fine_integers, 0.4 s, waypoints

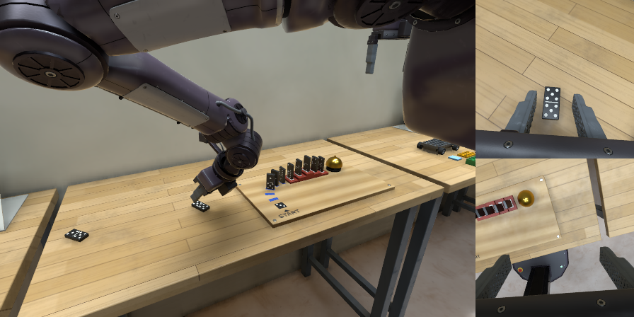R 481 -174 337, 0 0 -100, 0 -100 0, 110. L 438 366 49, 54 41 -73, 61 -80 0, 44. Base. Camera -148 397 379, 91 -19 -38, -22 -98 -2
48148,-17369,33686,31402,-3,-43,11000,43797,36606,4882,-25810,-8715,-10125,4363,0,0,0

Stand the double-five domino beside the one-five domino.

48108,-17366,33729,31402,1,-25,11000,43773,36933,3546,-25824,-8679,-10133,4363,4,-6,-5
